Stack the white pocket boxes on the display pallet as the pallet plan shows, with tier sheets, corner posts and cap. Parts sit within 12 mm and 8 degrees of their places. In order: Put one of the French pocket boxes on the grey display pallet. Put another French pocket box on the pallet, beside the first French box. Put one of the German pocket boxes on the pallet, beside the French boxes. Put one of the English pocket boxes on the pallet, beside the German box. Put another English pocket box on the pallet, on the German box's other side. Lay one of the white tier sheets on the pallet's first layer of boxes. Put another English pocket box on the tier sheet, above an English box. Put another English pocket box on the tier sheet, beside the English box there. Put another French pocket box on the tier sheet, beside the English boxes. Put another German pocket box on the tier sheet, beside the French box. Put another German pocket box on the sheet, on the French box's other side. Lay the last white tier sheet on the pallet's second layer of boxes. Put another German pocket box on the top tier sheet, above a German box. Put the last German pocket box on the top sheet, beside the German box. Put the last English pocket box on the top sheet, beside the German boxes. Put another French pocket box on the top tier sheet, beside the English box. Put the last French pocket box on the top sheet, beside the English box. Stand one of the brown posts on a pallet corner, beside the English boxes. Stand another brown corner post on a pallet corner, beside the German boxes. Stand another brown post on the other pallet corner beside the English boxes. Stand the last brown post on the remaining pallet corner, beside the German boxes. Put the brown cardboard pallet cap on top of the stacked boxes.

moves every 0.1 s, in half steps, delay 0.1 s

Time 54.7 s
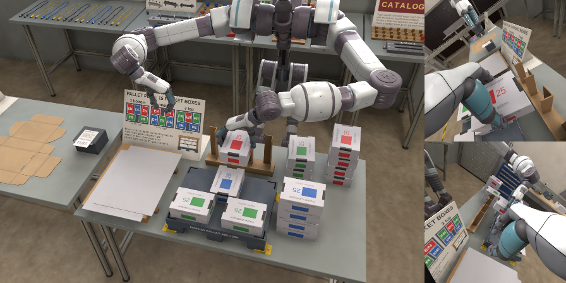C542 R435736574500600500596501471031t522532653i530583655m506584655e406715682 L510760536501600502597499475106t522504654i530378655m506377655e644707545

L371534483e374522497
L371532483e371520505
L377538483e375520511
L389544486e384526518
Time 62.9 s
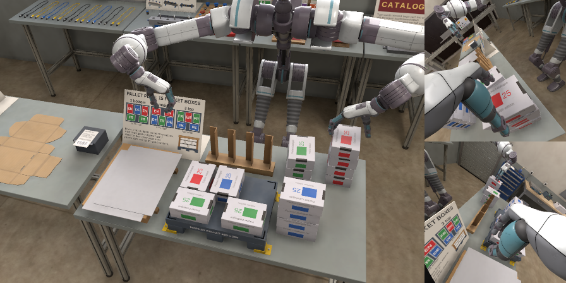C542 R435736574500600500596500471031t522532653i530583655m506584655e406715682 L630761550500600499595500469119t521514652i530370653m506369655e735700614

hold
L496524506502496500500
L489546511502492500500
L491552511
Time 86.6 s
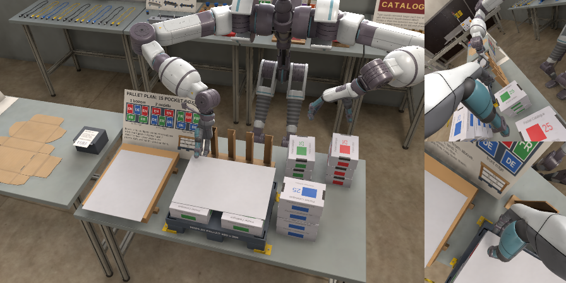C542 R470788551477558422517581556041t521527653i529589654m506589655e411699652 L605736545500600500596500471119t521514652i530371654m506370655e722698592

R514474499545512485500t500489500i500510500m500511500e522468445
R524476496543524485500t500489500i500511500m500511500e531478432
R537480493539536485500t500489500i500511500m500511500
R543480487533542484500t500489500i500511500m500510500
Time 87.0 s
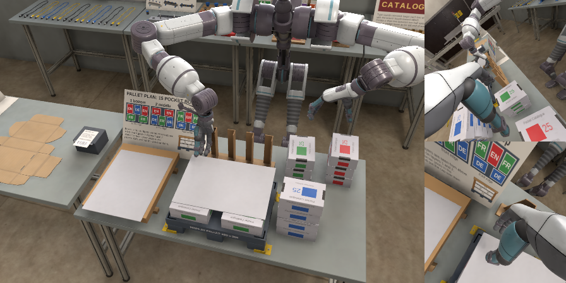C542 R472784552479580444529560575068t521513653i530602654m506603654e415694643 L605736545500600500596500471119t521514652i530371654m506370655e722698592

R543486487529546484500
R543486487525546482500t500497500
R541486489523548480500e518506469
R541488489521548479500e514506477
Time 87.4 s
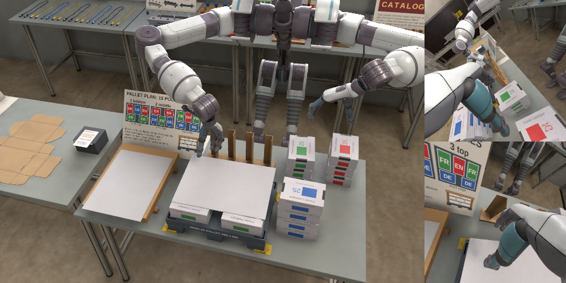C542 R481781551475592470558539572089t521503653i530612654m505612654e420694632 L605736545500600500596500471119t521514652i530371654m506370655e722698592

R543496489515550481500e509512485
R547506489511550483500e502520496
R547508489507552482500e498518504
R545510489505554482500e495518508
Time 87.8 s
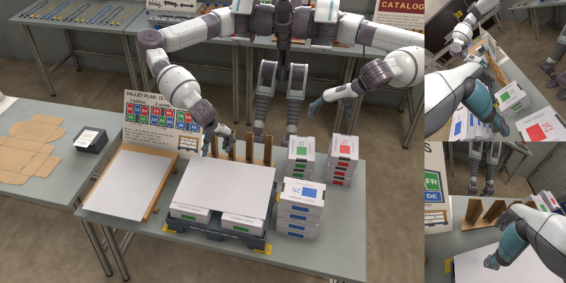C542 R490780550481598489584522550089t521503653i530613654m506612654e423696628 L605736545500600500596500471119t521514652i530371654m506370655e722698592

R545512491505554482500e491518513
R547510493503552482500
R544512495499550484500
R542508495497548484500
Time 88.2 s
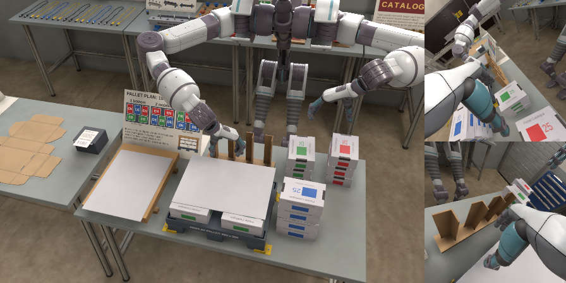C542 R500782548490599500598510516089t521503653i530613654m506612654e422700629 L605736545500600500596500471119t521514652i530371654m506370655e722698592

R534508496497540486500e489510521
R522506498497528490500e491504517
R512504499496516494500e495502510
hold
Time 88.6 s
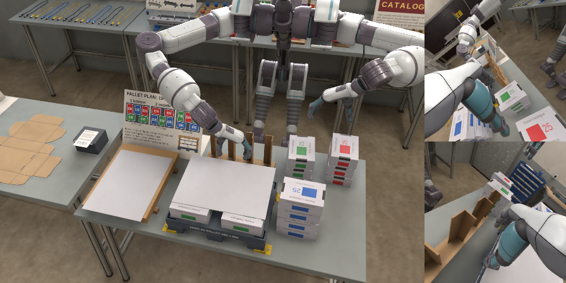C542 R508783547498600501599502488089t521503653i530613654m506612654e420701633 L605736545500600500596500471119t521514652i530371654m506370655e722698592

hold
hold
R500500500
R500502500
R500516500
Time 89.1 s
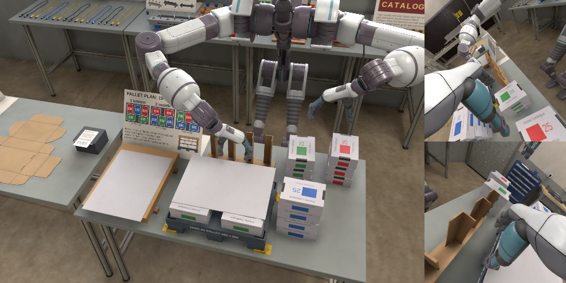C542 R509784547499600500599500485089t521503653i530613654m506612654e419702634 L605736545500600500596500471119t521514652i530371654m506370655e722698592

R498532500
R495534490
R492524477500498498500
R490510467
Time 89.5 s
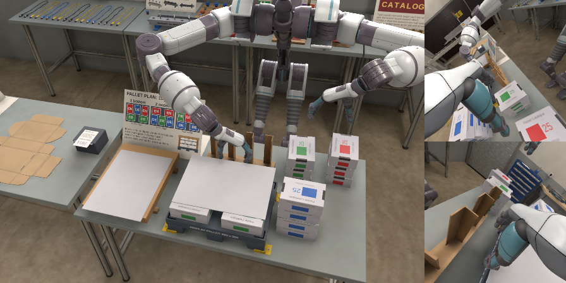C542 R508789546500600500599500485089t521503653i530613654m506612654e420705634 L605736545500600500596500471119t521514652i530371654m506370655e722698592

R492506469e511500481
R492500471
R494498478
R499496492
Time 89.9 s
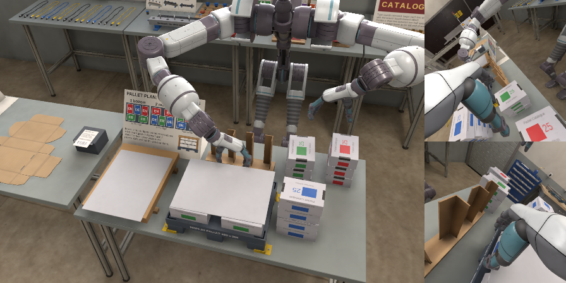C542 R506790540501600500599499486089t521503653i530613654m506612654e422706630 L605736545500600500596500471119t521514652i530371654m506370655e722698592

R500494502
R500494506
hold
hold
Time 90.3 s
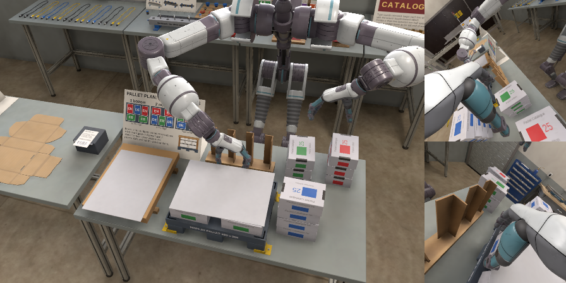C542 R506789540500600500599500486089t521503653i530613654m506612654e422706630 L605736545500600500596500471119t521514652i530371654m506370655e722698592

hold
R500480502t500503500i500495500m500496500 L512518503
R495456508t500507500i500492500m500493500 L528538508
R486430525t500510500i500490500m500490500e480464531 L547564515
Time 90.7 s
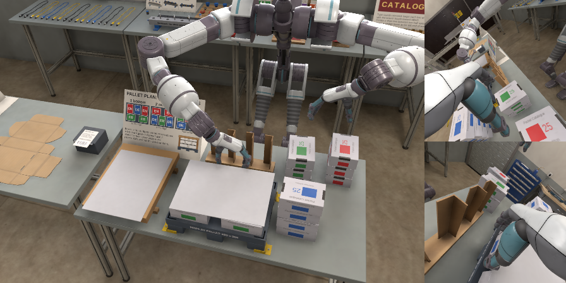C542 R506789540500600500599500486089t521503653i530612654m506612654e422705630 L605736545500600500596500471119t521514652i530370654m505370655e722698593

R473418546t500511500i500490500m500490500e470456550 L561582520
R457418569t500510500i500489500m500490500 L571596523
R446426584t500510500i500489500m500489500 L571600523498498498500
R439436594502500500500t500509500i500489500m500489500 L565602521
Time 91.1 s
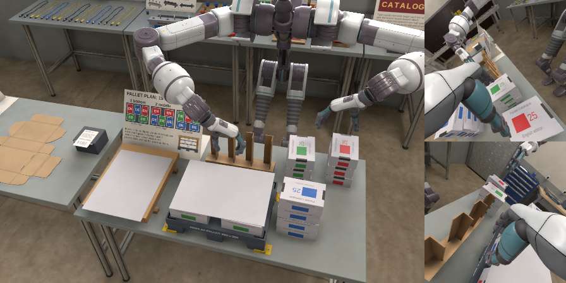C542 R501773548500600499599500486062t521516653i530598654m506599655e416698640 L617753548499600500596501471119t521514652i530370654m506370655e729701604

R437438594t500509500i500490500m500489500e460478612 L557596518
R437438594t500509500i500496500m500495500e466476614 L543582513
R439438596t500499500i501500500m500499500 L528558508
R439440596t500507498i500494499m500496499 L512532505
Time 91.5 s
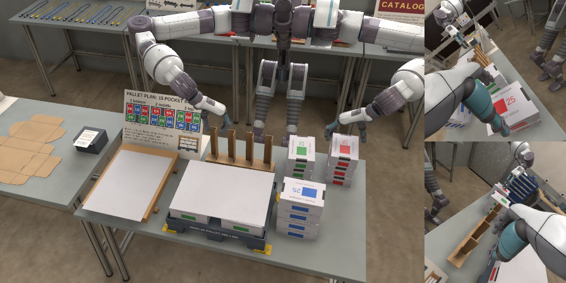C542 R489760567500600499599500486038t522528654i530586654m506586655e408693663 L629772552500600500596500472119t521514652i530370654m506370655e735702614

R437440596t500501500i500499500m500498500 L504512500
R437440596t500501500i500501500m500499500
R439440596t501510498i500495499m500497499
R444442592t500501500i500500501m501500500
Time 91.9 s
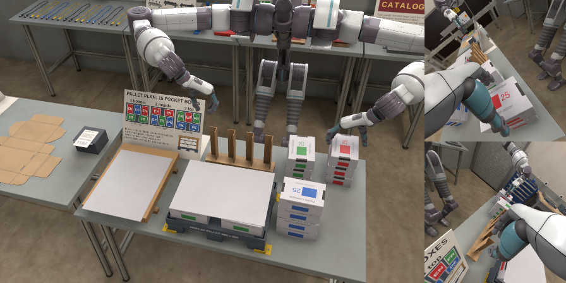C542 R477747587500600499599500486034t522530653i530584654m506584654e404693688 L630776552500600499596500472119t521514652i530370654m506370655e735702615

R448448583t500501500i500500501m500499500
R460460563t499497501m500501501
R471474542
R485490519m500501500
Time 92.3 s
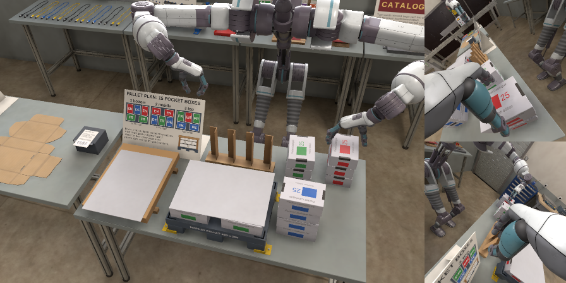C542 R467737604500600499599500486030t522533653i530583655m506583654e405694707 L630776552500600499596500472119t521514652i530370654m506370655e735702615

R496498506
hold
hold
L496520500500496500500
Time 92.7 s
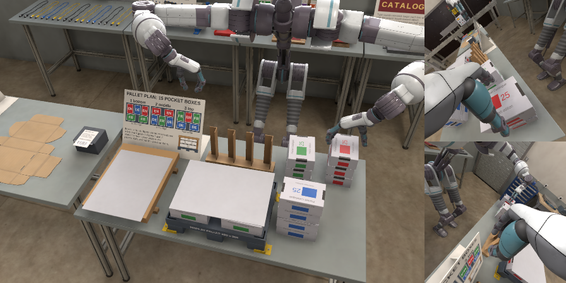C542 R465735606500600500599500486031t521532653i530583655m506584654e405695710 L630776552500600500596500472119t521514652i530370654m506370655e735702615

L494540500502490500500
L496548500
R500500498 L500538498
L500520500
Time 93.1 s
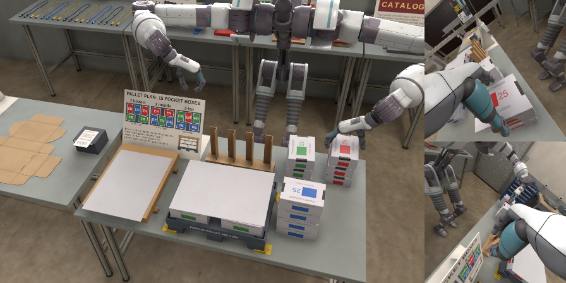C542 R465735606500600500599500486031t521532653i530583655m506584654e405695710 L629782552500600501597500476119t521514652i530370654m505370655e734703614

L500506500
hold
hold
Lt500492502i500503501m500504500
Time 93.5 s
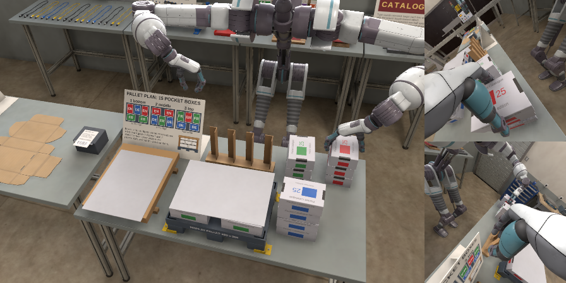C542 R465735606500600500599500486031t521532653i530583655m506584654e405695710 L630785552500600501597500476119t521514652i530370654m506370655e734704613

Lt500490502i500505501m500505500
Lt500492501i500503501
Lt500499500i500499500m500505500
hold
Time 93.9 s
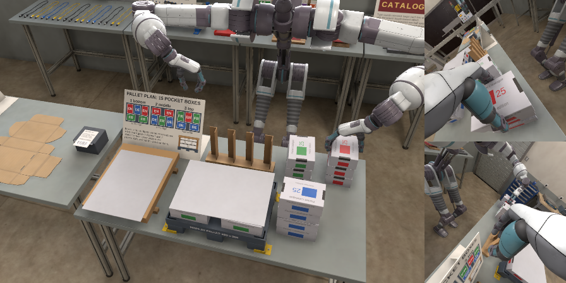C542 R465735606500600500599500486031t521532653i530583655m506584654e405695710 L630785552500600500597500476114t522507653i530372654m506374655e734704613

Lm500505500
Lt500491502i500504501m500501500
L500500500t500476503i500512503m500505500
Lt501463502i500520504m500509500
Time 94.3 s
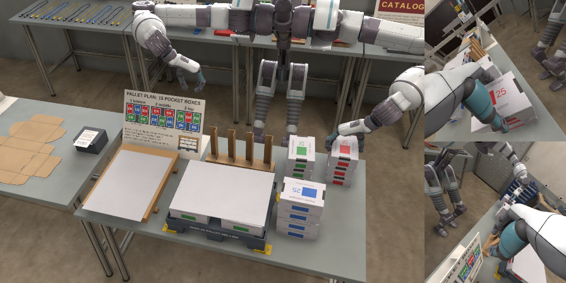C542 R465735606500600500599500486031t521532653i530583655m506584654e405695710 L629785552500600501597500476113t522508653i530372654m506377655e734704613

Lt501460501i499523504m500511500
hold
hold
L500500500t501471503i500517504m500507501
L500498500498500498500t500490502i500505502m500502500
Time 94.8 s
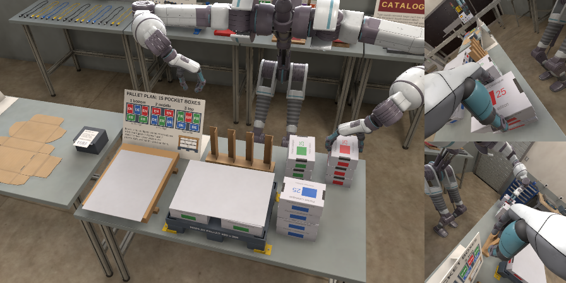C542 R465735606500600500599500486031t521532653i530583655m506584654e405695710 L629785552499600501597501476110t521507653i530373655m506379655e734704613

Lt501500500i500499500m500499500
Lt500499500i500498499
Lt500500501i500498499m500499500
Lm500499500
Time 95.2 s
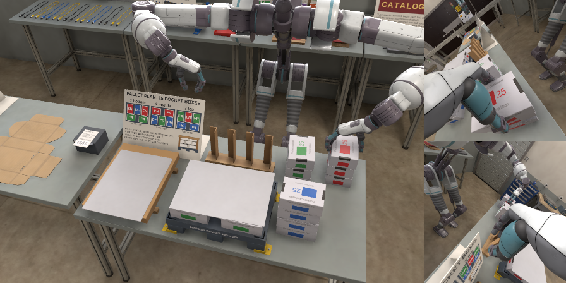C542 R465735606500600500599500486031t521532653i530583655m506584654e405695710 L629785552500600500597500476114t522509652i530373654m506378655e734704614

Lt500501500m500497500
Lt500503499i500498499m500493500
L500504500500498500500t500503499i500497499
L500504500500496500500t500503499i500496499
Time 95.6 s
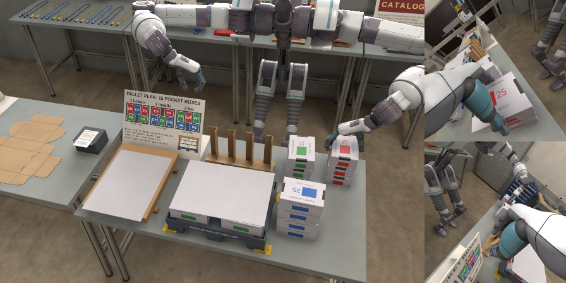C542 R465735606500600500599500486031t521532653i530583655m506584654e405695710 L629785552500600500597500476119t521513652i530373654m505372655e734704613

Lt500501500
hold
hold
Lt500499500i500501500
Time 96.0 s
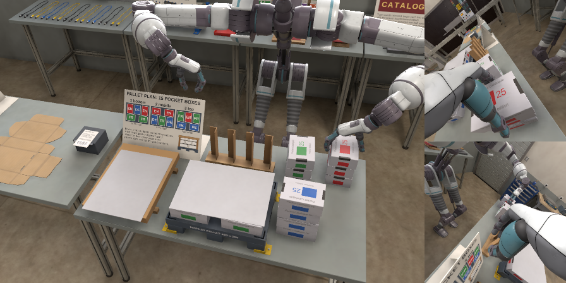C542 R465735606500600500599500486031t521532653i530583655m506584654e405695710 L629785552500600500598500478119t521515651i530369653m505370655e734703614

Lt500497501i500505501m500501499
Lt500493502i500508501m500504500
Lt500497501i500508501m500505500
L498500500i500506500m500505500
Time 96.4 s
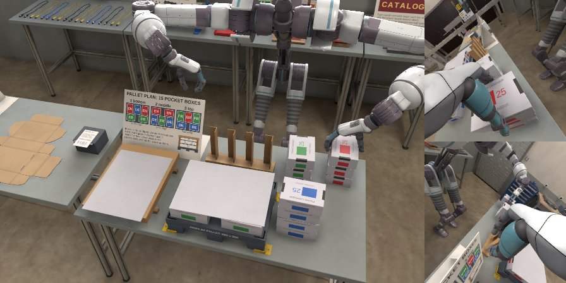C542 R465735606500600500599500486031t521532653i530583655m506584654e405695710 L629785552500600500598500478119t521512652i530375654m505372654e734703614

Li500503500m500505500
Li500499500m500505500
Lt500499500i500499500m500505500
Lt500491502i500506501m500502500
Lt500477505i500515502m500506501
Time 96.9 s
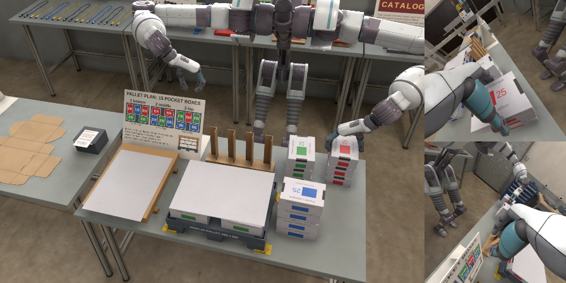C542 R465735606500600500599500486031t521532653i530583655m506584654e405695710 L629785552500600500597500478113t521512652i530379654m506379654e734704614

Lt501464504i500522501m500511500
Lt501461504i499524501m500513500
hold
Li499525501
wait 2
L492480499500498500500
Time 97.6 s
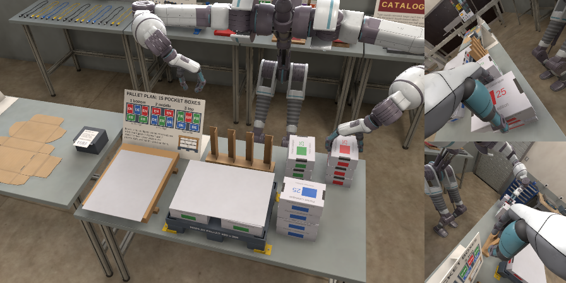C542 R465735606500600500599500486031t521532653i530583655m506584654e405695710 L629785552500600500597500478108t521508653i530381655m505379655e734703614

L482456499500496500500
L462424493500488500500
L441404490500482500500
L413406486500476502500e481492459
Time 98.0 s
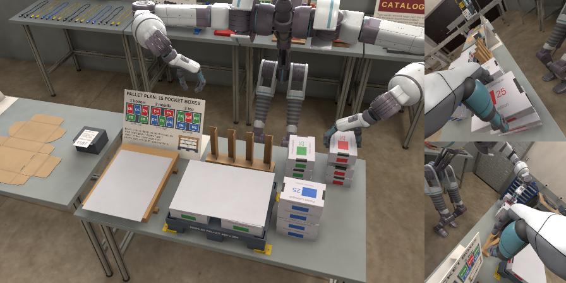C542 R465735606500600500599500486031t521532653i530583655m506584654e405695710 L624775551500600500599500483108t522508653i530381655m505379655e734703613

L393422483500470502500e466496438
L381442482500466500500e459498425
L375454481500464500500
L373462481500464502500
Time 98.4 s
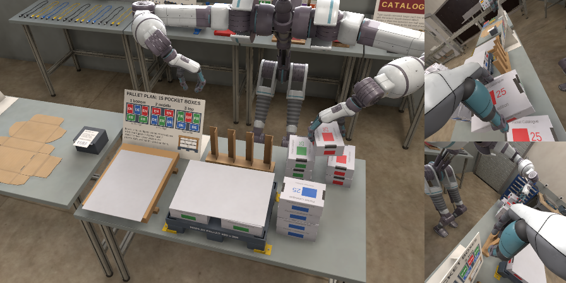C542 R465735606500600500599500486031t521532653i530583655m506584654e405695710 L603762548501600501600499505108t522508653i530381655m505379655e728702601

L371464481498464502500
L371468483498462502500t500464503
L369472483498462502500e408496403
L369480481498462502500e398496405
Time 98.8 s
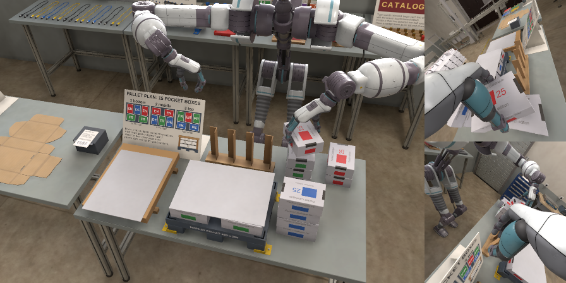C542 R465735606500600500599500486031t521532653i530583655m506584654e405695709 L580756544501600501596499528108t522508653i530381655m505379655e713703582

L367486479498462502500e386498406
L367494481498462502500e380504412
L367494481498462502500e367504417
L369500481498462502500e361506426
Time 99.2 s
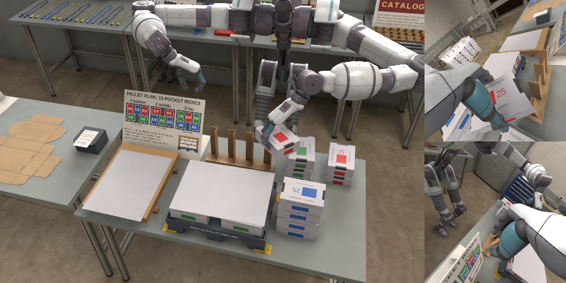C542 R465735606500600500599500486031t521532653i530583655m506584654e405695710 L550754540500600501583499555107t521507654i529381655m505379655e690703563

L369506481498462500500e354510434
L369512481498464500500e350512443
L371522481498464500500e347516455
L371526481498462500500t499465503i500526501m501514500e344520467
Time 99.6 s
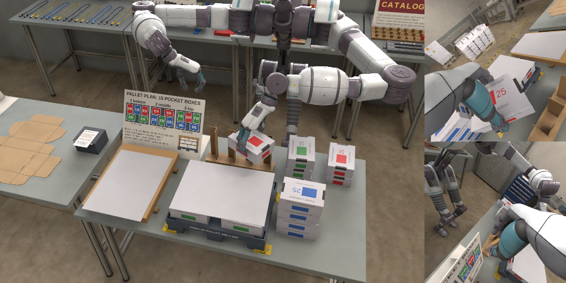C542 R465735606500600500599500486031t521532653i530583655m506584654e405695709 L524756535500600502566499575107t521507654i530381655m505379655e661705549

L373528481496462500500e343518477
L373534483498464500500e345520487
L375534481498464500500e344520499
L379534482498466500500e351520510
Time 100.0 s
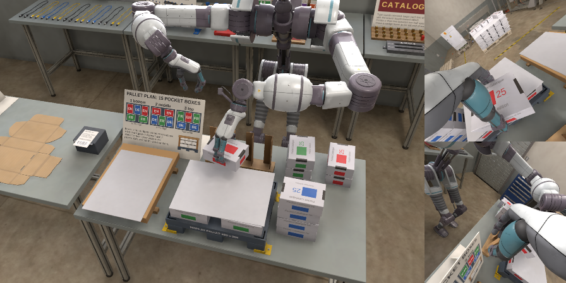C542 R465735606500600500599500486031t521532653i530583655m506584654e405695709 L498762531500600502544499590107t521507653i530381655m506378655e629708544

L391540484496468500500e365522517
L420544490496476500500e399524517
L450540493496484500500e435522516
L478522494e467514510
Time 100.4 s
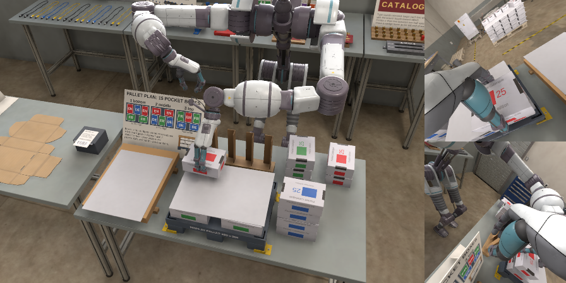C542 R464736606500600500599500486031t521532653i530583655m506584654e405695710 L477771529500600501525499597107t521507653i530381655m506378655e602713547

L494506498498498502500e490506503
Lt501466503e500504500
hold
hold
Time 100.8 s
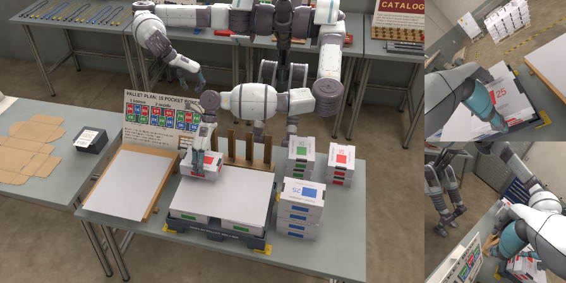C542 R465735606500600500599500486031t521532653i530583655m506584654e405695710 L476773528499600500523500597107t521507653i530381655m506379655e598715548

hold
L506504498498498498500
L512512495496496496500
L510516495
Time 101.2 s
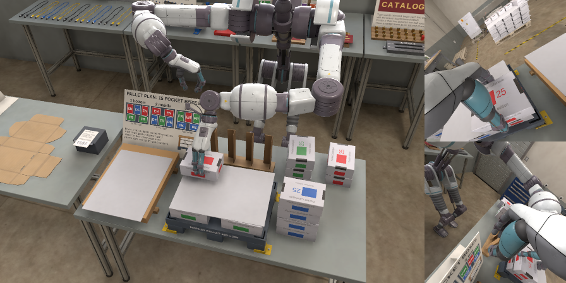C542 R465735606500600500599500486031t521532653i530583655m506584654e405695710 L476774528500600499522501598107t521507653i530381655m506379655e598715548

L504512498e500502500
L502504500e498500500
L502498502t502466503e498496500
Le498498500
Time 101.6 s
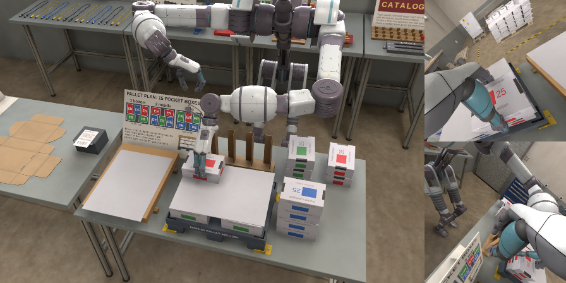C542 R465735606500600500599500486031t521532653i530583655m506584654e405695710 L477777527501600498521501598107t521507653i530381655m506379655e598716548

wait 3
L500500500t501483503i499513501m500507500
L500498500t500499500i500500501m500500501
Lt500501500i500499500m500499500
hold
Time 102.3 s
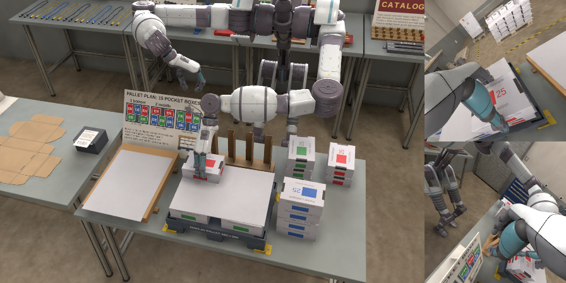C542 R465735606500600500599500486031t521532653i530583655m506584654e405695710 L478777527501600499521501598108t521508653i530381654m506378655e598716548

Li500501500m500499500
Lt500499500i500499500m500499500
Lt500502499i500495500m500495500
Lt500503499m500494499
L502488500t500504499i500495499
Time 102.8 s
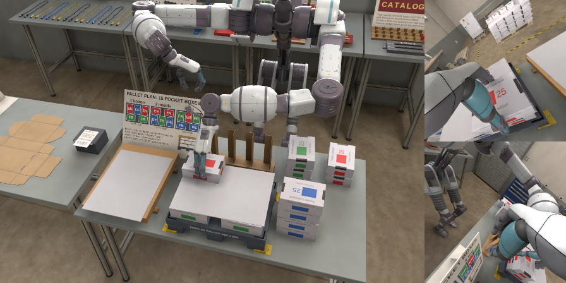C542 R465735606500600500599500486031t521532653i530583655m506584654e405695710 L478777527501600498521501598115t521511653i530376654m506375655e598716548

L504466502t500502500i500496499
L516446503500504500500m500499500e521468491
L538440507500512500500e547462485
L572450509500522500500e592470480
